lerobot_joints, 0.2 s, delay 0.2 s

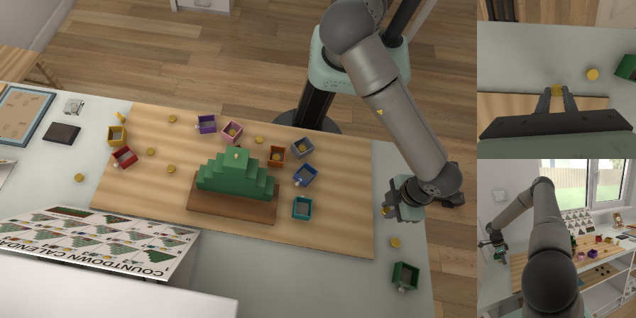R joints 25 59 59 102 -60 58 -39, 543 144 44, -1 0 -100, 99 14 -1, 23. Torso joints 474. Base. Camera 859 -231 819, -45 -7 -89, -18 98 2
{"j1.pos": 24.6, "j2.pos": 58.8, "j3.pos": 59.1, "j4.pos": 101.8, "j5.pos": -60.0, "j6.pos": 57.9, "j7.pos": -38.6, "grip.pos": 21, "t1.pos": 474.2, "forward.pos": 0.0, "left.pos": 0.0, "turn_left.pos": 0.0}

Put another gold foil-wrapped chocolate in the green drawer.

{"j1.pos": 13.9, "j2.pos": 67.0, "j3.pos": 57.7, "j4.pos": 73.6, "j5.pos": -52.8, "j6.pos": 71.8, "j7.pos": -39.7, "grip.pos": 17, "t1.pos": 476.3, "forward.pos": -0.1, "left.pos": 0.0, "turn_left.pos": 0.0}
